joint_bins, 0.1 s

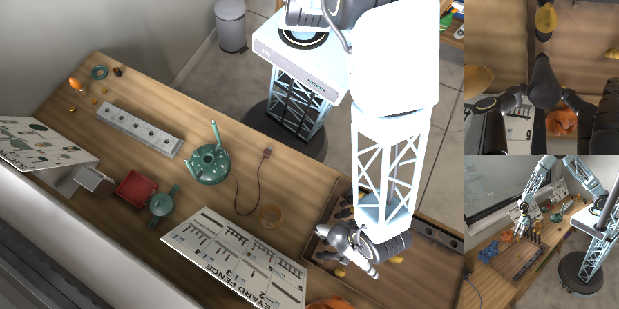R joints -34 43 19 107 -23 34 -34, 479 488 144, -1 0 -100, -21 98 0, 44, tips 0 -37 176, 30 122 159, 0 30 177, -30 125 157. Torso joints 605. Base. Camera 681 312 974, -22 -28 -93, -68 73 -6

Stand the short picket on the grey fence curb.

128 128 128 128 128 128 128 72 128 129 128 128 128 128 128 125 128 128 128 128 128 128 128 128
